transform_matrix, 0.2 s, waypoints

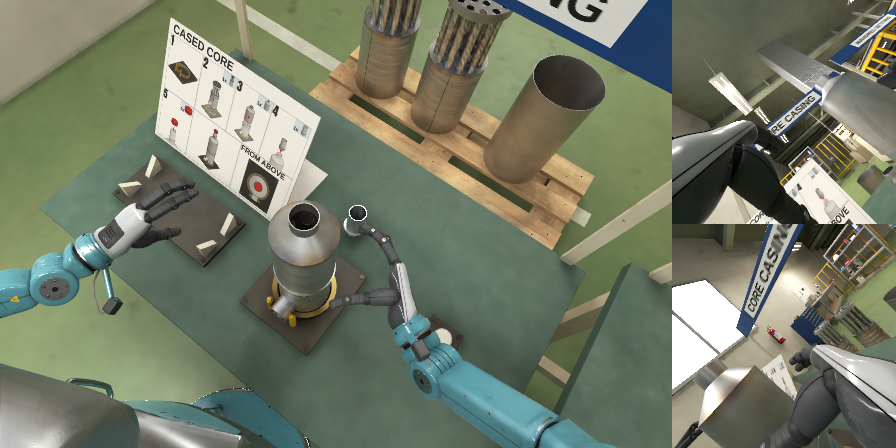R 415 -199 263, 18 98 3, 98 -18 1, 96, tips 15 -26 115, 21 120 116, 4 120 117. L 452 105 250, 69 -54 -49, -35 35 -87, 96, tips 15 12 123, 21 -106 124, 4 -106 126. Base. Camera 150 -188 956, 43 3 -90, 19 -98 6
right matrix: -0.014 0.984 0.180 0.415 -0.028 -0.181 0.983 -0.199 1.000 0.009 0.030 0.263; gripper: 0.096; thumb: 0.015 -0.026 0.115; index: 0.021 0.120 0.116; middle: 0.004 0.120 0.117
left matrix: -0.636 -0.347 0.690 0.452 -0.770 0.347 -0.535 0.105 -0.054 -0.871 -0.488 0.250; gripper: 0.096; thumb: 0.015 0.012 0.123; index: 0.021 -0.106 0.124; middle: 0.004 -0.106 0.126
base: 0.000 0.000 0.000

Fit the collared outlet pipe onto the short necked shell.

right matrix: -0.016 0.985 0.174 0.413 -0.028 -0.174 0.984 -0.245 0.999 0.011 0.030 0.259; thumb: 0.015 -0.018 0.119; index: 0.021 0.101 0.125; middle: 0.004 0.100 0.125
left matrix: -0.633 -0.348 0.691 0.451 -0.772 0.346 -0.533 0.105 -0.054 -0.871 -0.488 0.251; middle: 0.003 -0.107 0.125
